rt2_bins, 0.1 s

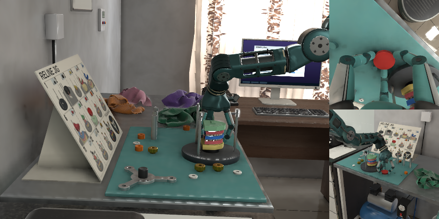R 568 -119 24, 0 0 -100, -13 99 0, 49, tips 0 -33 152, 29 17 152, -29 16 152. Base. Camera 702 1128 400, 2 -97 -23, -100 -3 3

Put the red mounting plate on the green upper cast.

0 127 129 138 139 134 126 196 128 128 128 128 128 128 128 128 128 128 128 128
